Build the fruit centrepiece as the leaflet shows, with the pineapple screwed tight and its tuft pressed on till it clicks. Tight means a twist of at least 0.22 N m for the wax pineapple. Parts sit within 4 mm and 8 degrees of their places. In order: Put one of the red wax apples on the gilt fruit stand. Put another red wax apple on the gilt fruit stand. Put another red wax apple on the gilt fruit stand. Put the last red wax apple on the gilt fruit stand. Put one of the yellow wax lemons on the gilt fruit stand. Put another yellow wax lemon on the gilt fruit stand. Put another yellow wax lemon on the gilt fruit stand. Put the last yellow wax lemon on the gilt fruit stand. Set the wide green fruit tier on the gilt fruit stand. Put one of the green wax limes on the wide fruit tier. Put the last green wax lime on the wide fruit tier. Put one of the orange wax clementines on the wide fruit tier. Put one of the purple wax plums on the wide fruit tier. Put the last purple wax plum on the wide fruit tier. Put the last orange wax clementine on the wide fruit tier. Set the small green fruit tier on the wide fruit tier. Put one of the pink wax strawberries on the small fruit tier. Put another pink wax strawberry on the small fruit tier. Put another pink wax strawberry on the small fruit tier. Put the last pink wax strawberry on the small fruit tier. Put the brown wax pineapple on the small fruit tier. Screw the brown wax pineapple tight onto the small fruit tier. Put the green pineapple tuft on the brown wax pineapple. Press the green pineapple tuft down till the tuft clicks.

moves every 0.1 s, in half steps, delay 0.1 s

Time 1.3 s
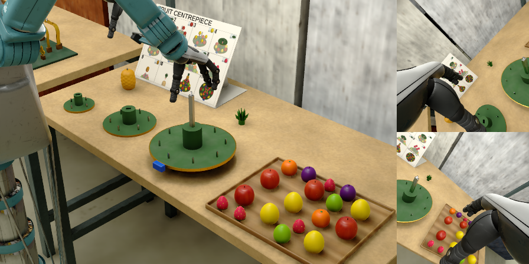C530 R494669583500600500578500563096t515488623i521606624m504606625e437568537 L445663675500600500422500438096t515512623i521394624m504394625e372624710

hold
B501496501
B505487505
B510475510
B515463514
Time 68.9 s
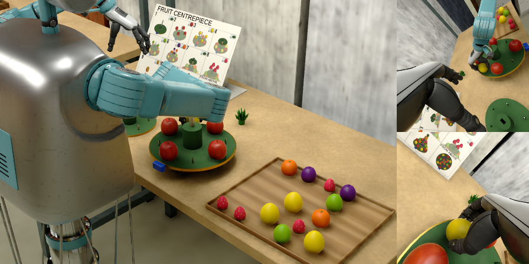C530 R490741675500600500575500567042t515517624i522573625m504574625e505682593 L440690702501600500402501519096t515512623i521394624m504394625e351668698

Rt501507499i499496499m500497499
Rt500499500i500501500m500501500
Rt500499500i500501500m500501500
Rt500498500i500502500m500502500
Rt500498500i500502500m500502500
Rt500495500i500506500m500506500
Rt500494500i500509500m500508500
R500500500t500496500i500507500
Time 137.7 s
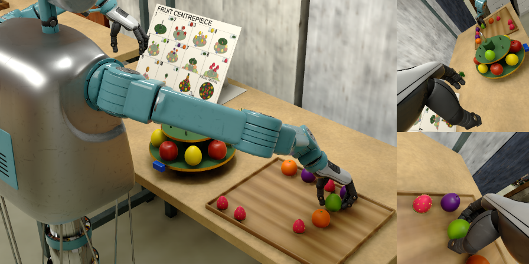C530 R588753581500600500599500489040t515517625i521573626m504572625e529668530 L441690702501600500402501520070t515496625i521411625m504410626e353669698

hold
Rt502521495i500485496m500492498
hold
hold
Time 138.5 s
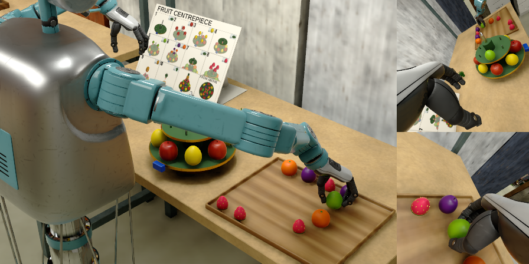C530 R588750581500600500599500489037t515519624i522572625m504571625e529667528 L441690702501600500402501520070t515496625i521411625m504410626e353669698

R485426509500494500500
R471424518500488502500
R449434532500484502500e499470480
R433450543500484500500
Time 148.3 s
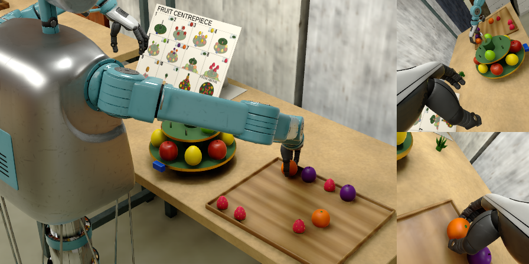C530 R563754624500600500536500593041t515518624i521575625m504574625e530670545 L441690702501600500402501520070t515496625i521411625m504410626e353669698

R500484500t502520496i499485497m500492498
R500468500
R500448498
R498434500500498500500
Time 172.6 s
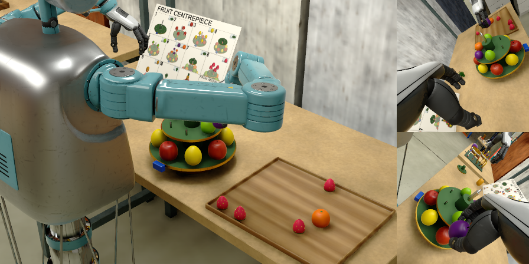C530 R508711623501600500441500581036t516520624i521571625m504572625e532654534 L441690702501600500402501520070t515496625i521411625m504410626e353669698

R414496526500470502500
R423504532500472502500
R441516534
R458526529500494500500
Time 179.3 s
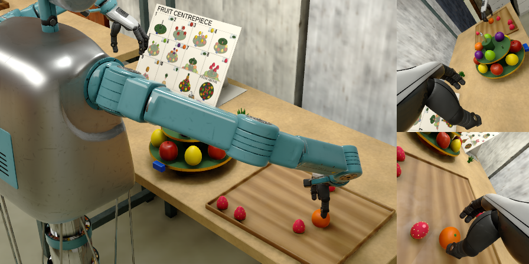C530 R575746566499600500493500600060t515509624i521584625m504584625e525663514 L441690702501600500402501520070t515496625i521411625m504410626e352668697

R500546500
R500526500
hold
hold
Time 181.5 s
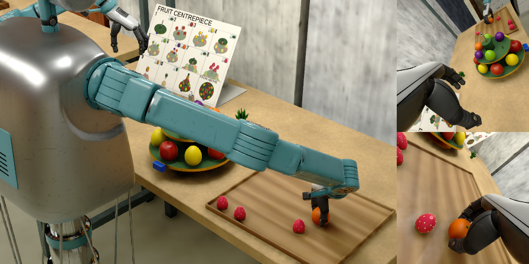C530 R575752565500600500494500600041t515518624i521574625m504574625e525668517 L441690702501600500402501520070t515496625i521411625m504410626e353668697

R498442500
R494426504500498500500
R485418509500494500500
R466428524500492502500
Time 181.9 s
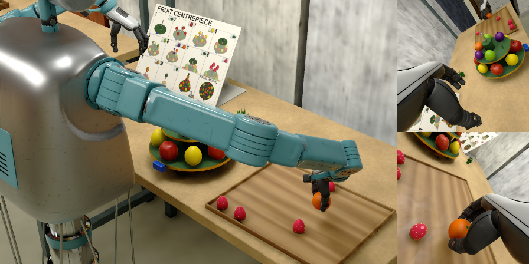C530 R574736566501600500492500600041t515518624i521574625m504574625e523659509 L441690702501600500402501520070t515496625i521411625m504410626e353668697

R447444538500492502500
R434460549500490500500
R428470553500490500500
R426476553502492502500
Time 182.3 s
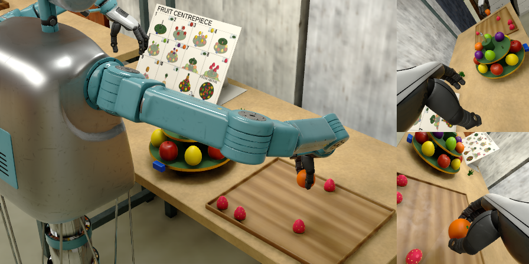C530 R561726575501600499485501599041t515518624i521574625m504574625e521655504 L441690702501600500402501520070t515496625i521411625m504410626e353668697

R426478551502492502500
R424478553500490500500
R424478555500490500500
R426480555500492502500
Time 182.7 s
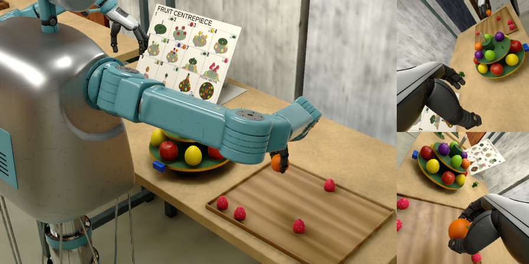C530 R547722585501600500480500598041t515518624i521574625m504574625e520654504 L441690702501600500402501520070t515496625i521411625m504410626e353668697

R428480555502492502500
R426482557502492500500
R426482555500490500500e516498527
R424482553500490502500
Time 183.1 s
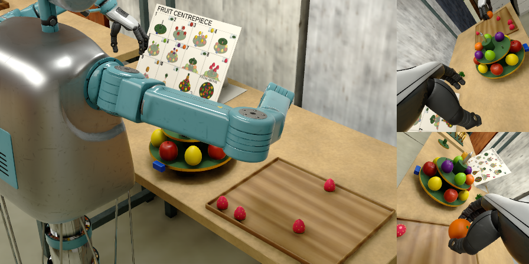C530 R532718597501600500474500597041t515518624i521574625m504574625e522655507 L441690702501600500402501520070t515496625i521411625m504410626e353668697

R424480549500492500500
R422480546500492500500
R420478546502490500500
R420480546502490502500
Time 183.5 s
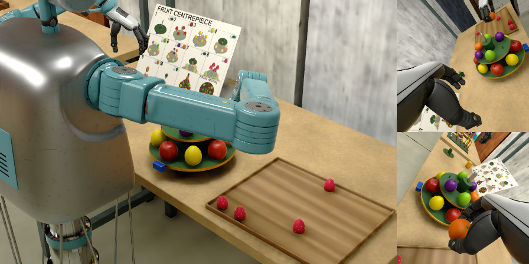C530 R516714608501600500468500595041t515519624i521574625m504574625e526655514 L441690702501600500402501520070t515496625i521411625m504410626e353669698

R421482544500492502500e518500557
R418482546500492500500e519498566
R418482548500492500500e517500573
R422484552500490500500
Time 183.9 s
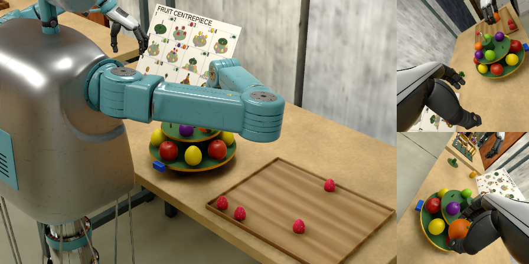C530 R498710618500600500462500592040t515519624i521574625m504574625e530656526 L441690702501600500402501520070t515496625i521411625m504410626e353669698

R430484557502490500500
R435492563502492502500
R439500570500492502500
R445508570500492500500t500519496i500488498
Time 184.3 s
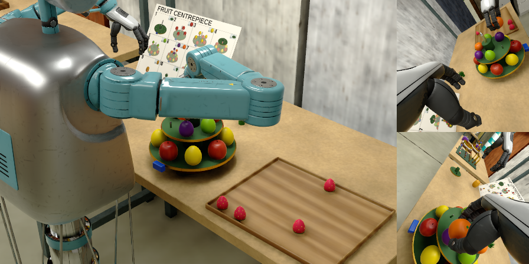C530 R484708630500600500456500590040t515519624i521573625m504574625e532657544 L441690702501600500402501520070t515496625i521411625m504410626e353669698

R453516565502492500500e484508585
R468528548
R480538531
R491540513
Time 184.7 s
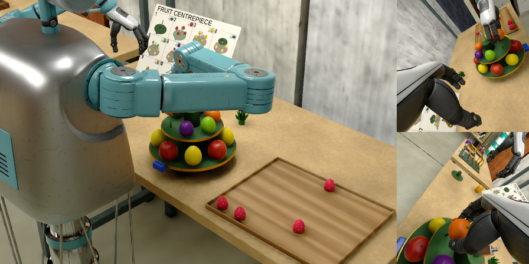C530 R475714643500600500452500588040t514519624i522573625m504574625e529660564 L441690702501600500402501520070t515496625i521411625m504410626e353669698

R496534504
R498520500
hold
hold
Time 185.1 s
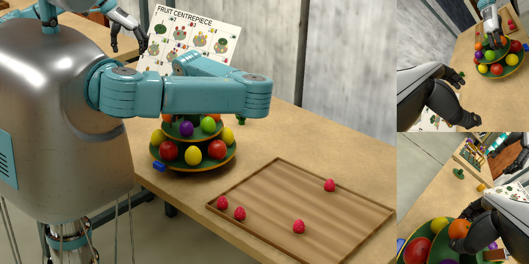C530 R474718644500600501452499588040t514519624i522573625m504574625e528663564 L441690702501600500402501520070t515496625i521411625m504410626e353669698

hold
R504502500
hold
R504506500
R502508500
R502514500
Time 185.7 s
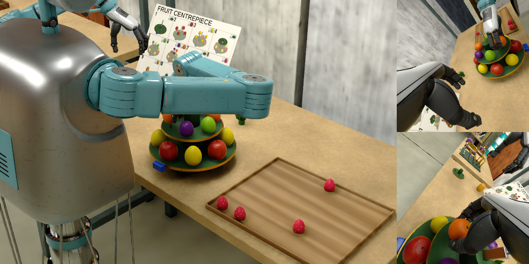C530 R475719644500600501452499588040t514519624i522573625m504574625e528664564 L441690702501600500402501520070t515496625i521411625m504410626e353669698

R500516502
R500516502
R500516500
R500516500
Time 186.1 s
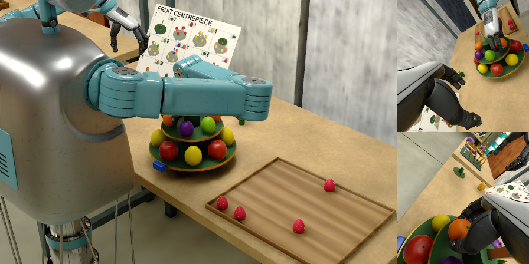C530 R475722644500600501452499588040t515519624i522573625m504574625e528665564 L441690702501600500402501520070t515496625i521411625m504410626e353669698

R502516500
R502510500
Rt502519496
R502504500498500498500
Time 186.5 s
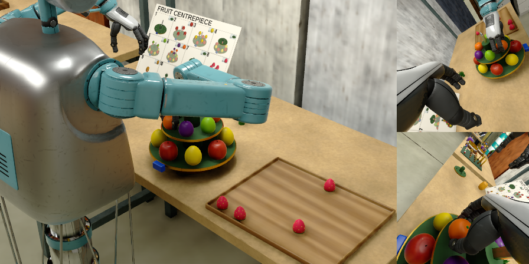C530 R475725644500600501452499588040t515519624i522573625m504574625e528667564 L441690702501600500402501520070t515496625i521411625m504410626e353669698

hold
hold
Rt501515498i499491499m501494499
Rt500505500i499497500m500498500
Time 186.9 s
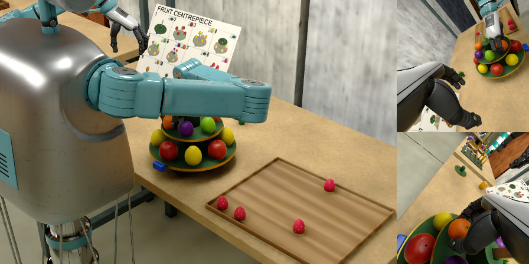C530 R475725644500600500452500588040t515519624i522573625m504574625e528667564 L441690702501600500402501520070t515496625i521411625m504410626e353669698

Rt500499500i500501500m500501500
Rt500499500i500501500m500501500
Rt500498500i500502500m500502500
R500502498t500498500i500502500m500502500
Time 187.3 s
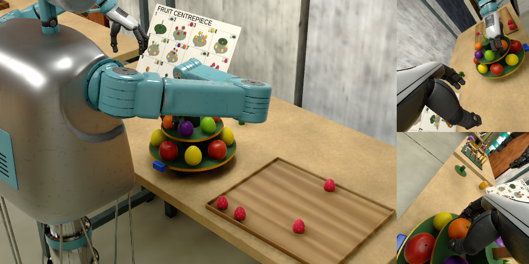C530 R475725644501600500452500588044t515517624i522575625m504576625e528667564 L441690702501600500402501520070t515496625i521411625m504410626e353669698

Rt500494500i500506500m500506500
Rt500495500i500506500
hold
Rt500499500i499502500
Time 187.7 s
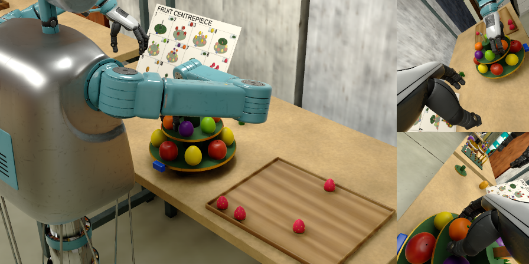C530 R475725644501600500452500588056t515511624i522582625m504582625e528667564 L441690702501600500402501520070t515496625i521411625m504410626e353669698

hold
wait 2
R500484502 L489508507500494502500t500495500i500505500m500505500
R500466500 L479516514500490502500
R502452498 L470520520500488500500i500505500
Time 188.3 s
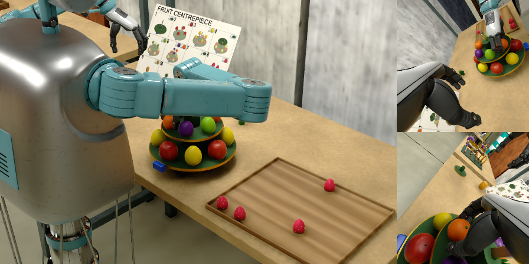C530 R475722644501600500452500588056t515511624i521582625m504582625e528665564 L439692703500600500401500516064t515493625i521415625m504414626e350669697

R509444493 L466524524502486498500t500496500i500504500m500505500
R526444474 L462528525500482500500t500496500
R541450457e519464439 L458530527500480500500t500499500i500501500m500501500
R554472442e518474421 L454530529500480500500t500492500i500506500m500503499
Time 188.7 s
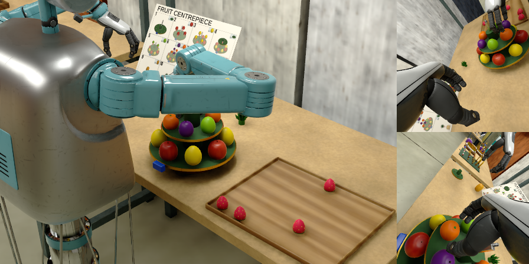C530 R479712640501600500452500588056t515511624i521582625m504582625e530660561 L432697708500600500400500506056t515489625i521418625m504418626e343668695

R557492434500502502500e513486411 L450532530500480500500t500499500i500501500m500501500
R561504430500506502500 L449532532500478500500t500495500i500504500m500503500
R563506432500510500500 L451530533500478500500t500502500i500498500m500499500
R565512431498512500500 L452530531500480502500i500498500m500499500
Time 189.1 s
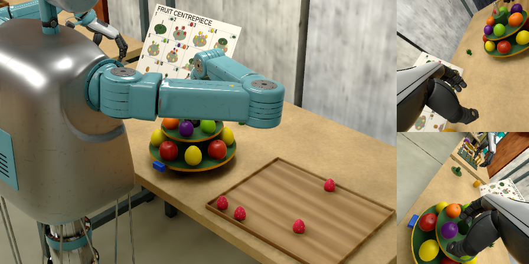C530 R493710625500600501456499590056t515511624i521582625m504582625e532657537 L421704715500600500401500489050t515486625i521421625m504420625e330663690

R567516433498514500500 L452532531500478500500
R567520437498514500500 L451534533500478500500
R567522439498514500500 L451534535500478500500
R569528441498514500500 L453534535500478500500
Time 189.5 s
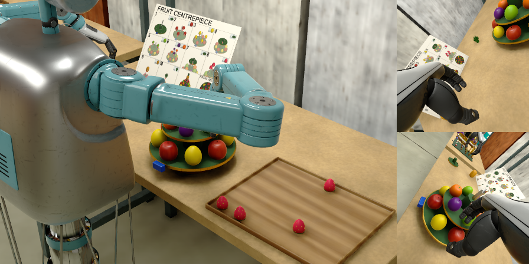C530 R506714610500600500465500594056t515511624i521582625m504582625e528656519 L411711722500600500404500473053t515488625i521419625m504419625e323658686

R568532443500512500500 L455536533502480500500
R566532443500512500500 L455536533502480502500
R566530443500514498500 L454534531500478502500
R566530443498514498500 L454534529500478500500
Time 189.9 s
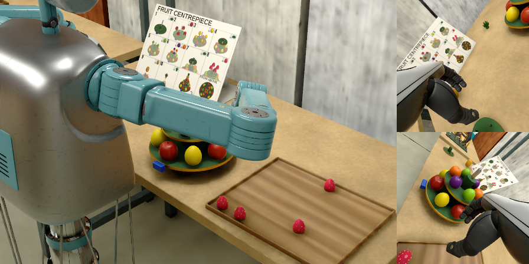C530 R519719600500600501473499596056t515511624i521582625m504582625e524656509 L402718728500600500408500460053t515488625i521419625m504419625e320655684

R566528443498514500500 L454536529500478500500
R566528443500514500500 L456538529500478500500
R566530443500514500500 L458542527500480500500
R566532443500512500500 L466550524500480500500
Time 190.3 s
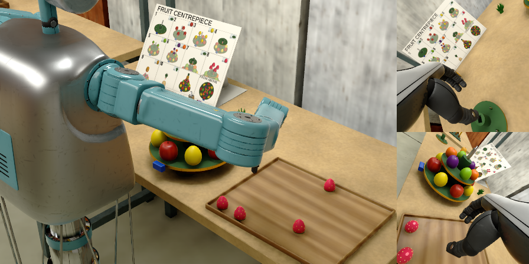C530 R533726587500600500483500599056t515511624i521582625m504582625e519654501 L393725735500600500416500446053t515488625i521419625m504419625e318652683

R564532443498512500500 L474554522502482500500
R565532441498514500500 L485558515500488502500
R565530437500514498500 L489556509
R561528436500514498500 L494552504
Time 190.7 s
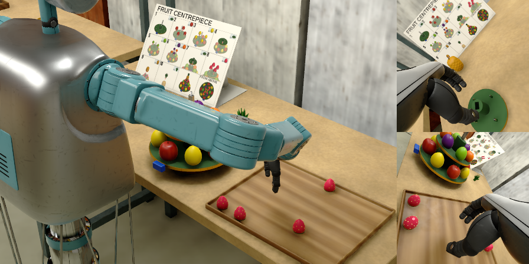C530 R546732575500600500492500600056t515511624i521582625m504582625e517653498 L388737739500600500422499437053t515488625i521419625m504419625e319656683

R555526440500512500500 L496546502502500500500
R546520447500510500500 L500540502
R537516455498508500500 L500536502
R529514464498506498500 L500530500
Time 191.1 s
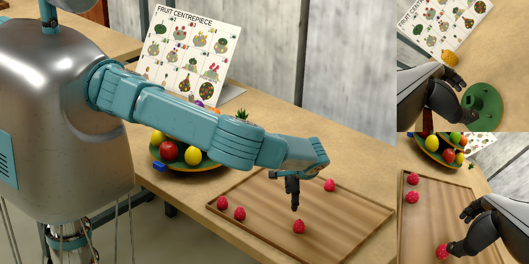C530 R557737562500600500500500600056t515511624i521582625m504582625e516653496 L387746739500600500422500437053t515488625i521419625m504419625e321662684

R522512474 L500522500
R513508485 L500512500
L500504500
hold
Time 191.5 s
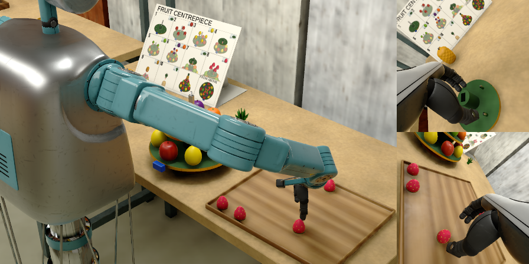C530 R561739558501600500502500600056t515511624i521582625m504582625e516654497 L387750739499600500422500437053t515488625i521419625m504419625e322665684

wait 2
Lt500497500i500503500m500503500
Lt500495500i500505500m500505500
Li500505500m500505500
Lt500495500i500505500m500505500
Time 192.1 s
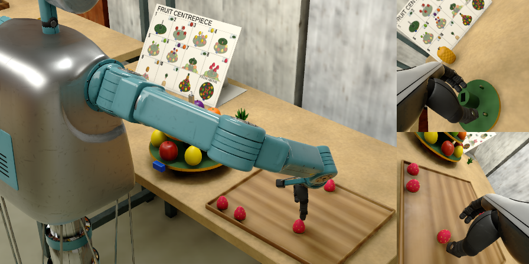C530 R561739558501600500502500600056t515511624i521582625m504582625e516654497 L387750739499600500422500437046t515484625i521423625m504423625e322665684

Lt500496500i500505500m500505500
Lt500496500i500505500m500505500
Lt500496500i500505500m500505500
Lt500496500i500505500m500505500
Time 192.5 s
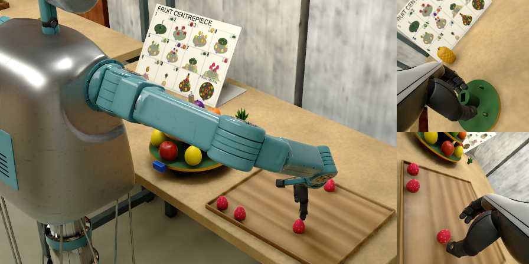C530 R561739558501600500502500600056t515511624i521582625m504582625e516654497 L387750739499600500422500437036t515480625i521429625m504429625e322665684

Lt500495500i500505500m500505500
Lt500495500i500505500m500505500
Lt500495500i500505500m500505500
Lt500498500i500505500m500505500
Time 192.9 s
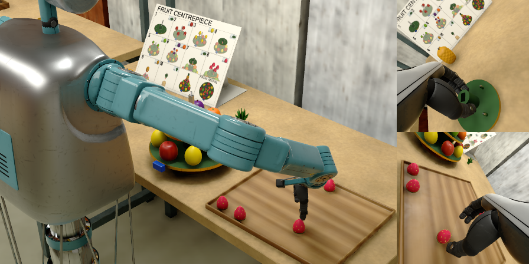C530 R561739558501600500502500600056t515511624i521582625m504582625e516654497 L387750739499600500422500437026t515475625i521434626m504434626e322665684

Li500501500m500501500
Lt501489497i500506498m500503498
Lt502478493i499512496m500505497
Lt502472490i499517494m500508496
Lt502474491m500509497
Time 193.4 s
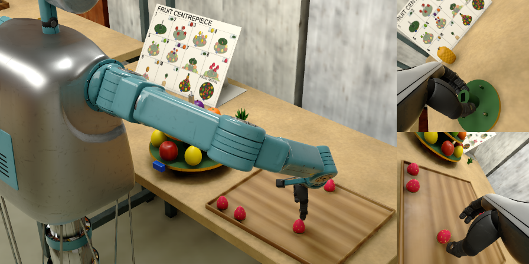C530 R561739558501600500502500600056t515511624i521582625m504582625e516654497 L387750739499600500422500437022t516473624i521435625m504435625e322665684

L500498500
L500488500i499517494
L498476500t501482495i500513496m501507497
L498462502t501483495i500512496
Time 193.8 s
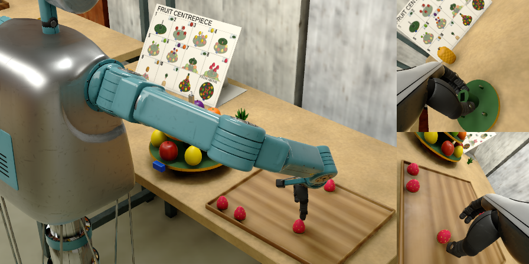C530 R561739558501600500502500600056t515511624i521582625m504582625e516654497 L387749739499600500422500437022t516472624i521435625m504435625e322663684

L500448500
L504434498500502500500t501479493i499514495m500508497
L506422496500504500500t501477493i498515495m500509497
L515416489500510500500t502474491i498516494
